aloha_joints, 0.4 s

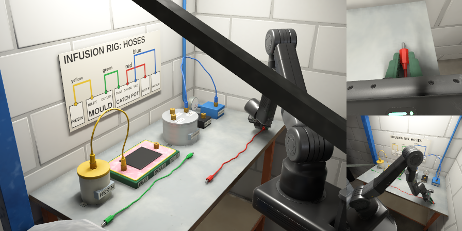R joints 32 58 101 -119 32 -26, 527 -377 18, 21 -67 -71, -95 -30 0, 17. Torso joints 483. Base. Camera -464 939 782, 74 -54 -40, -60 -80 -1
[0.562, 1.020, 1.759, -2.078, 0.551, -0.456, 0.15, 0.483, 0.000, 0.000, 0.000]

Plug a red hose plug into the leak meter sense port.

[0.501, 0.950, 1.732, -1.705, 0.501, -0.754, 0.00, 0.483, 0.000, 0.000, 0.000]
